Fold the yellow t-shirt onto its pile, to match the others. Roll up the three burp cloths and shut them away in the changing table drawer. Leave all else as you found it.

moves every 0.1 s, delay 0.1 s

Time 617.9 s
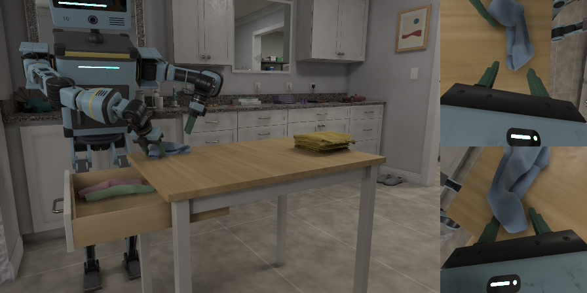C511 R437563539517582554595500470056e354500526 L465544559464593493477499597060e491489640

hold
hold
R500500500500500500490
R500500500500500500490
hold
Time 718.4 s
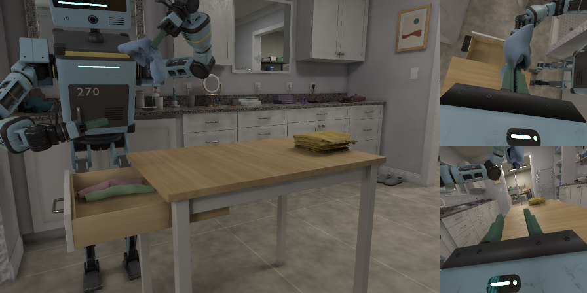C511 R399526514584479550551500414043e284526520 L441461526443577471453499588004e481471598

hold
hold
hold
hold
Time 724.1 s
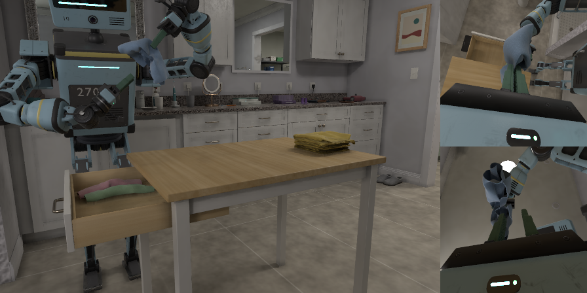C511 R421486529566435537463514592028e308513509 L441461526443577471453499588004e481471598

R503495502509492503500
R503495502508493503500
R501497501505496502500
hold
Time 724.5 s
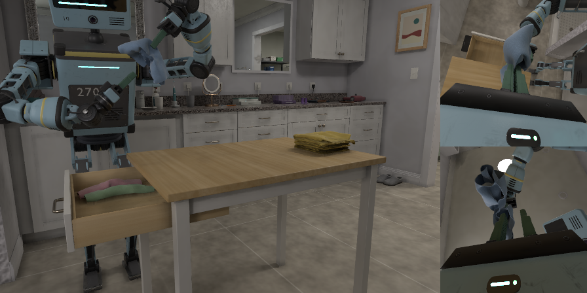C511 R422484530565433536452501588029e310512509 L441461526443577471453499588004e481471598

hold
hold
R503498499500500500505
R505495498500500500504
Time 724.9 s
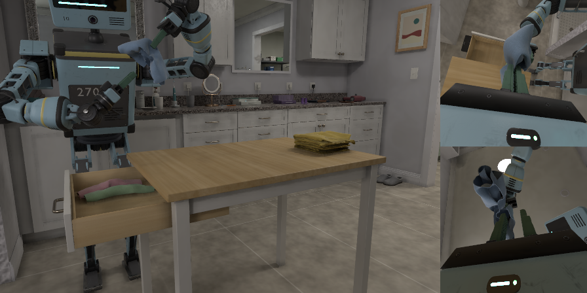C511 R422484530565433536452500588034e310512509 L441461526443577471453499588004e481471598

R507493498
R508494498
R508494499
R507493500
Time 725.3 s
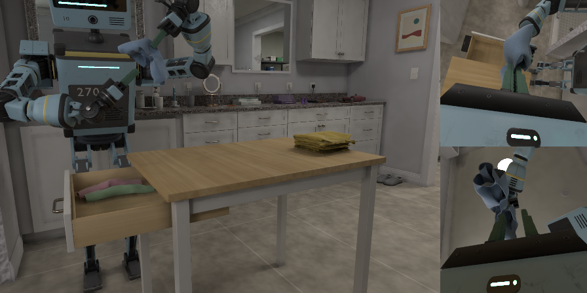C511 R426481529565433536452501588033e313511509 L441461526443577471453499588004e481471598

R507492502e507494498
R507493503500500500505
R507493504
R508492504500500500496
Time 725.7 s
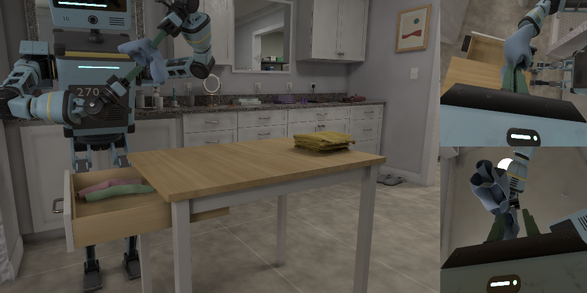C511 R429477530565433536452501588038e316509508 L441461526443577471453499588004e481471598

R508491504
R507493503
R505495502
R503496502
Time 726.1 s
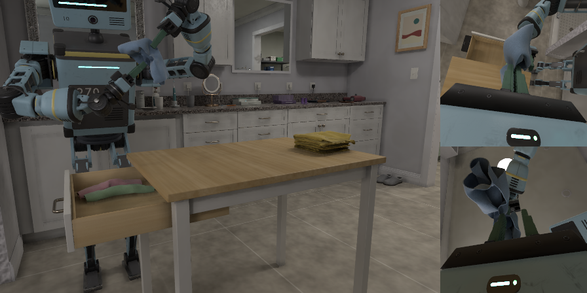C511 R432474532565433536452501588033e319508509 L441461526443577471453499588004e481471598

R502498501
hold
hold
R500500500500500500467
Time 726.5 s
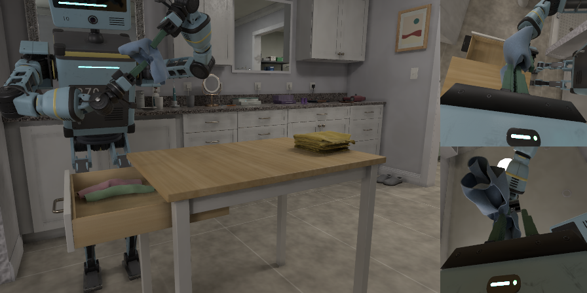C511 R432474532565433536452501588033e320508509 L441461526443577471453499588004e481471598

hold
hold
hold
hold
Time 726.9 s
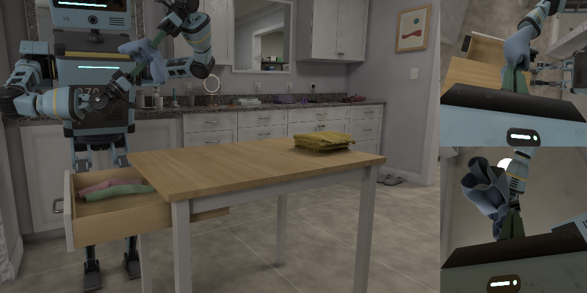C511 R432474532565433536452501588002e320508509 L441461526443577471453499588004e481471598

hold
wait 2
R496500500498500503500 L501500500
R492500500497501507500 L503501501500500501500
R489499499496501508500 L503501501499500502500
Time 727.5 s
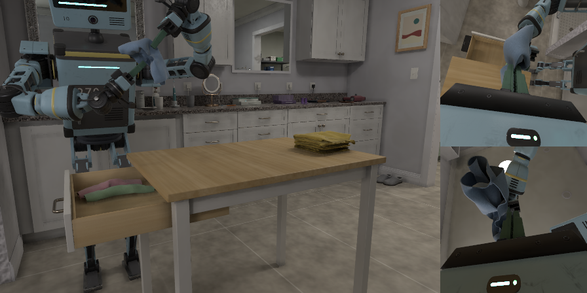C511 R430474532570439537453500588002e316506507 L441462526443577471453498588004e481472598

R488499498496501508500 L503502501
R487499498495501509500 L504502501499500501500
R486500499495500510500 L504502501499500502500
R485498499495500510500 L504502501499500502500
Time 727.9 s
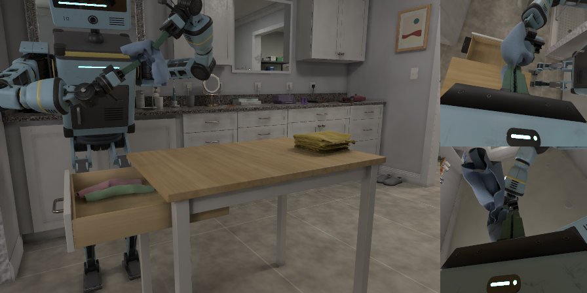C511 R425473531577450540454500589002e306500503 L443462527441575470453499588004e482473600

R486498499495501509500 L503503501499500502500
R488498499495501509500 L502503501499500502500
R490498499495501510500 L502503500499500502500
R491496499494502510500 L502503500499500502500
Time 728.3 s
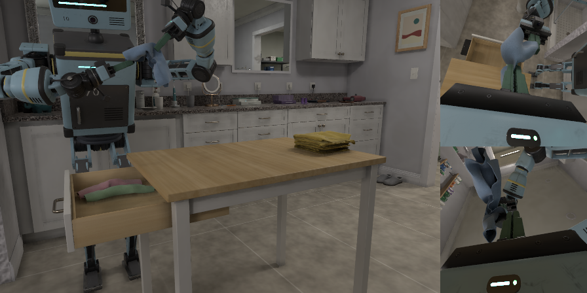C511 R420472531584464542455500589002e297491500 L444464527439573468453499588004e483475602

R492496500493503509500 L502503500499500502500
R493495500493503509500 L501503500499500503500
R493495500493503510500 L501504500498500503500
R494493500492503511500 L501504500498500503500
